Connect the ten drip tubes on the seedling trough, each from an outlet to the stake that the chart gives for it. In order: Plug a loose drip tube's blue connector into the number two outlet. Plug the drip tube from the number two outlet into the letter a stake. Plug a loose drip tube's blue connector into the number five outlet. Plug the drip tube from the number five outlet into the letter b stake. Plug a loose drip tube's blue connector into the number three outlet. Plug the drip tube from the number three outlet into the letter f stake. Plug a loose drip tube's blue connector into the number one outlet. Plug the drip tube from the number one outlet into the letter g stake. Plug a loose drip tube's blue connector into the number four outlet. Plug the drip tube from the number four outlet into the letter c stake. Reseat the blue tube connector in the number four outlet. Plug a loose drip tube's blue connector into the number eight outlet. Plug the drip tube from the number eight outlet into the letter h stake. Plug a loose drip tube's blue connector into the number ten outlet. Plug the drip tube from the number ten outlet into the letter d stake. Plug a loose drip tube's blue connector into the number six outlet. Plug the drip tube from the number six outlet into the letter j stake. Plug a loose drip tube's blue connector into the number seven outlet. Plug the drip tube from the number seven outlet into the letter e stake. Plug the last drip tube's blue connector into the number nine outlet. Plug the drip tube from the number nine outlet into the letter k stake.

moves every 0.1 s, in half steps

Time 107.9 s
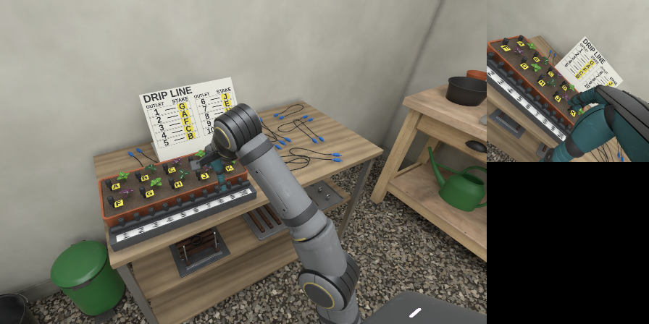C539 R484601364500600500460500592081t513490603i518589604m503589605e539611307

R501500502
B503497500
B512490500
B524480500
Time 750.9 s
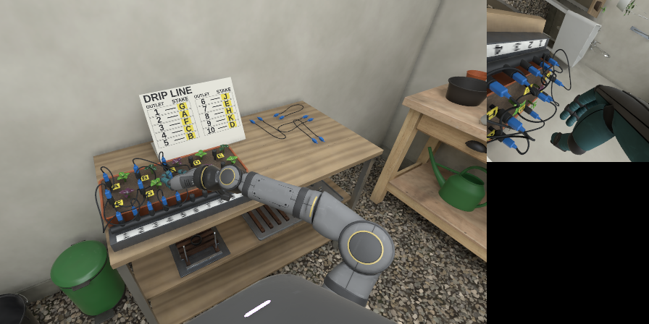C539 R451622390454531583413503450021t513522604i518556605m503556605e557602316

R517420487
R514434490
R508458493
hold
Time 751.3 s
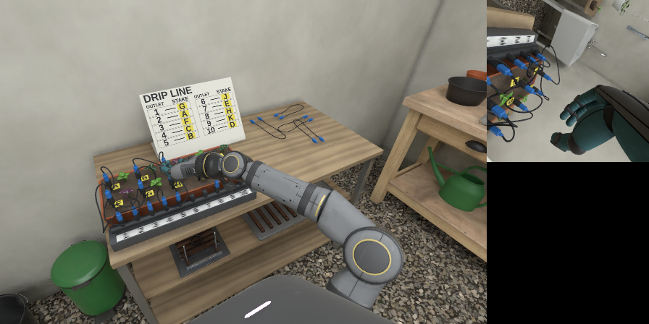C539 R453611388454531583413503450021t513522604i518556605m503556605e556598311

R502490499
hold
hold
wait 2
R501506502498500499500
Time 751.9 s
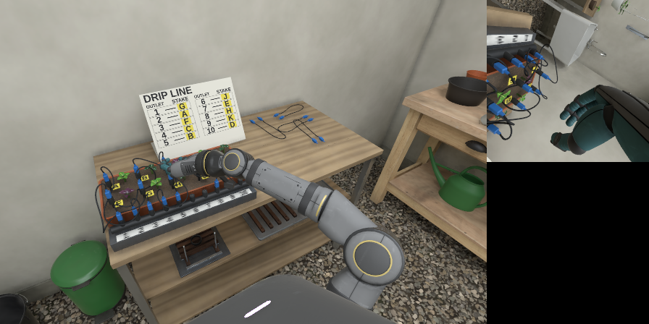C539 R453610387454531583413503450021t513522604i518556605m503556605e556598311

R500516506491500498500
R499536511480498495500
R497556518469498493500e474496518
R497574520455496490500
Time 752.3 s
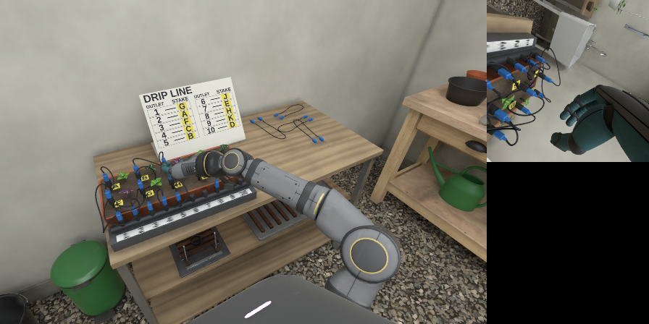C539 R453613388454536581414501450021t513522604i518556605m503556605e555598312

R499586519446496487500e453492526
R503590518438496487500e446494528
R508586514435496486500e437492527
R511572509433496486500e433492526
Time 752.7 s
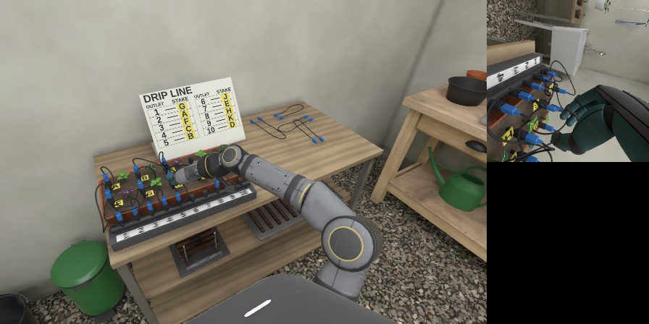C539 R453628391455562564414491449021t513522604i518556605m503556605e547597317

R516554504435496486500e429492521
R528534496435496484500e428492517
R550516485433496476500e432494511
R576500476430498466500e438496508
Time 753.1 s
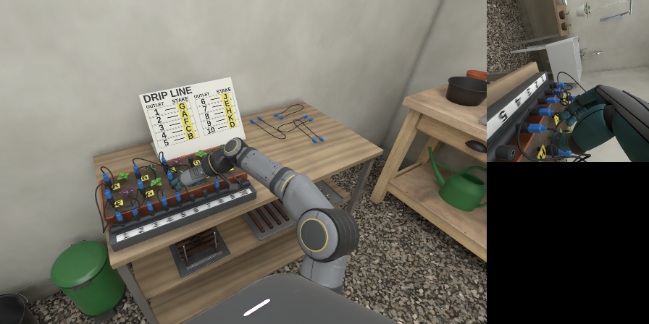C539 R457636390460583538415481452021t513522604i518556605m503556605e537596320

R596484466431500456500e445496506
R606468456433504451500e451498502
R604454451441506448500e456498498
R596446449450508450500
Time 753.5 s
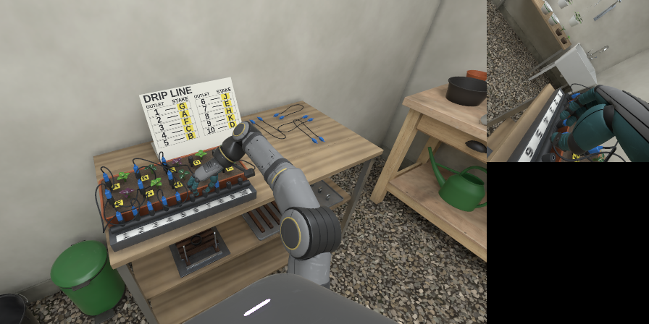C539 R472633383480598506410485459021t513522604i518556605m503556605e529596320

R582444451457508454500e468498497
R567450458465508460500
R549460469475506470500
R532474480486504479500
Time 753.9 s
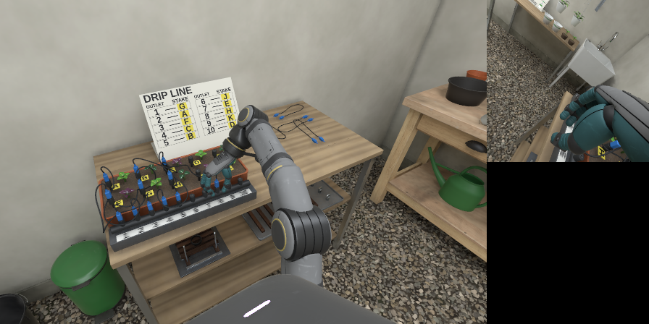C539 R483626375501599487407496464021t513522604i518556605m503556605e525595320

R518486489
hold
hold
hold
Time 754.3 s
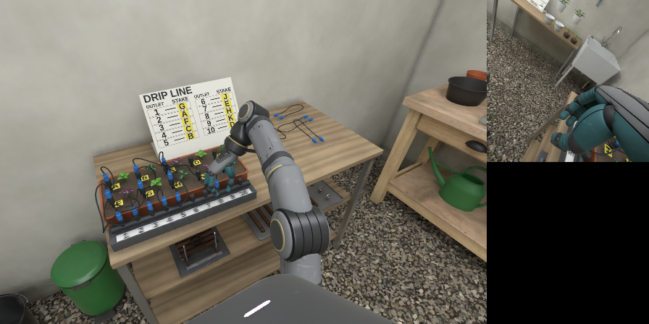C539 R486624373506599484406500465021t513522604i518556605m503556605e525595319

R501500502
hold
B501499500
B502496500
B505489500
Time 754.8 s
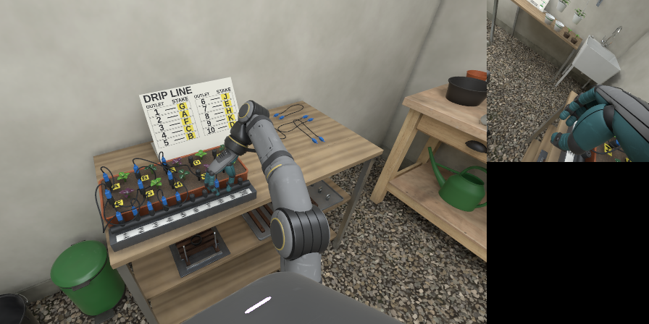C539 R486624374506599484406500465021t513522604i518556605m503556605e525595320

B508482500
B512475500
B515469500
B518463500
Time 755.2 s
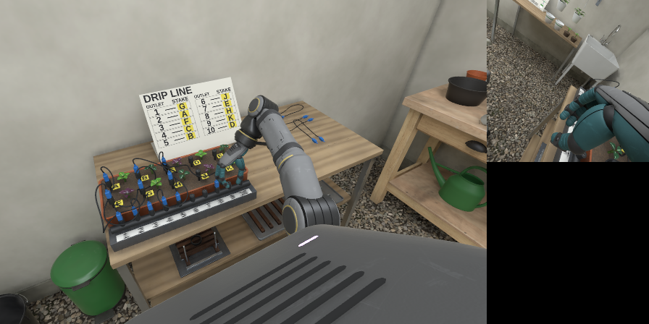C539 R494624383506599484406500465021t513522604i518556605m503556605e532595328

B520457500
B522451500
B525446500
B527442500
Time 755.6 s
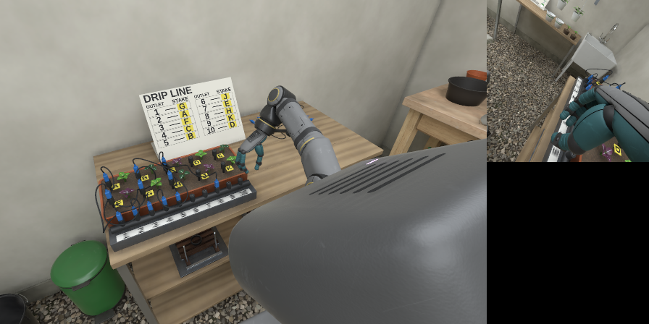C539 R508624399506599484406500465021t513522604i518556605m503556605e545595343

B529438500
B531434500
B532432500
B533430501
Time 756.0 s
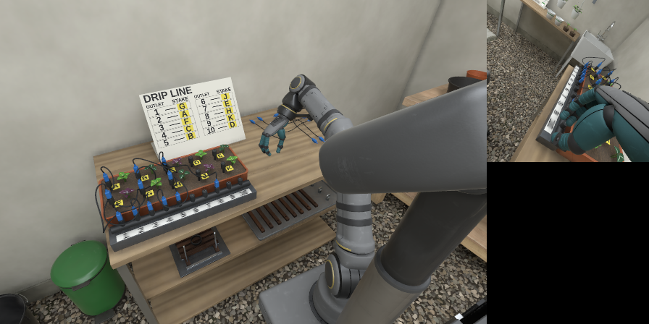C539 R525624418506599484406500465021t513522604i518556605m503556605e564595364

B534429501
B534428500
B534428500
B533428500
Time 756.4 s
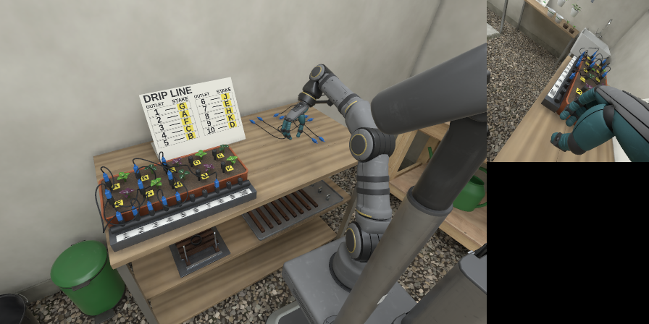C539 R548624445506599484406500465021t513522604i518556605m503556605e584595388

B533430500
B532432500
B531435500
B529438500
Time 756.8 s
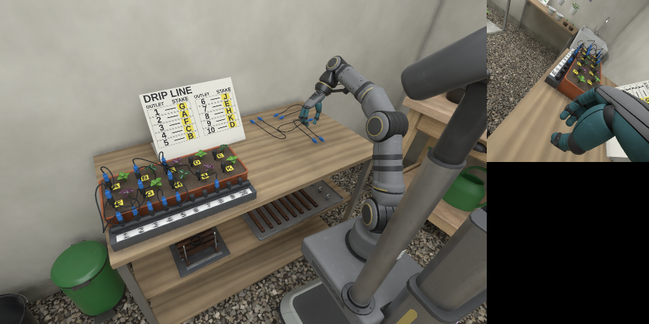C539 R567624468506599484406500465021t513522604i518556605m503556605e604595411

B527442500
B525446500
B522452500
B520457500
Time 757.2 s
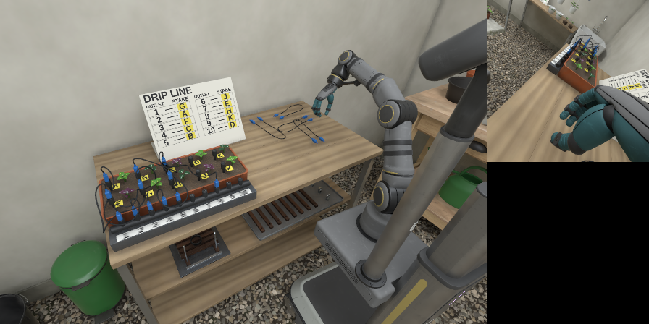C539 R583624485506599484406500465021t513522604i518556605m503556605e620595429

B517463500
B515469500
B511476500
B508482500
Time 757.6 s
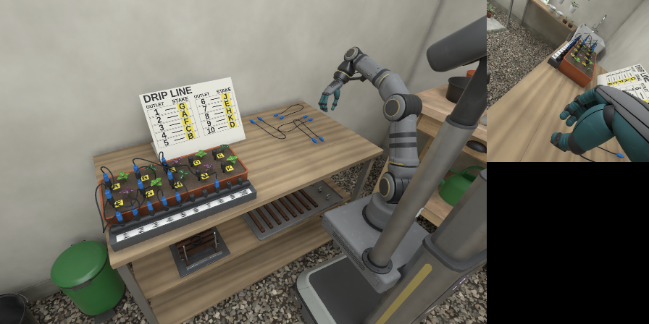C539 R591624495506599484406500465021t513522604i518556605m503556605e629595440

B505489500
hold
hold
hold
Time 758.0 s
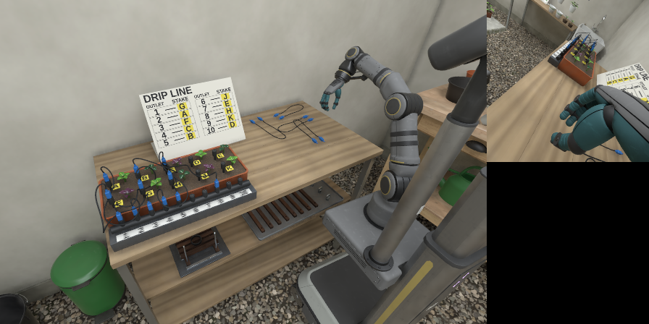C539 R592624496506599484406500465021t513522604i518556605m503556605e632595442

hold
hold
R498514509
R496532516i500501500
R492556529i500500501
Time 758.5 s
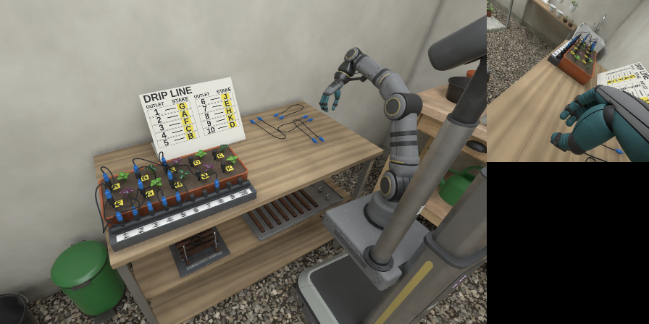C539 R592625497506599484406500465021t513522604i518556605m503556605e631596442

R488578539
R485598548500498500500i500499500
R484614551
R483624549
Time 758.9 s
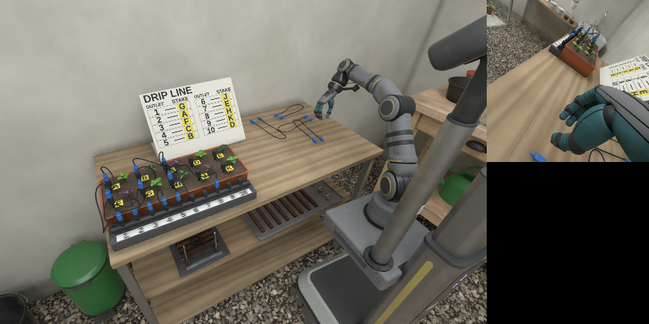C539 R590641504506598484407500464021t513522604i518555605m503556605e631600448

R485630542
R489628532
R492620523
R496600516
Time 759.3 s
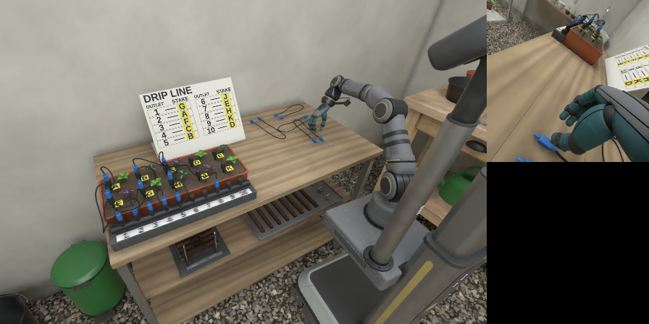C539 R588660509506598484407500464021t513522604i518555605m503556605e630606454

R497578511
R500548506
R499526504
hold
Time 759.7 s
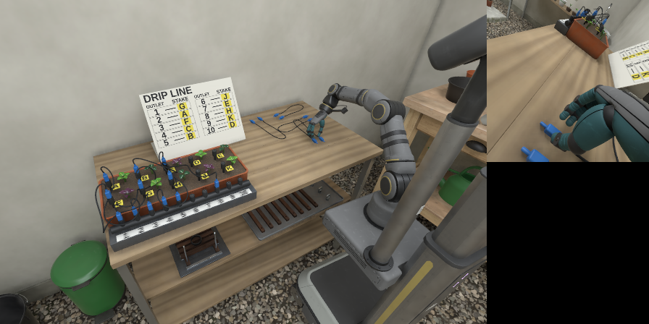C539 R588668510506598484407500464021t513522604i518555605m503556605e630608456

hold
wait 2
R499502498500498500500
R499506496498496501500
R498510494498494501500
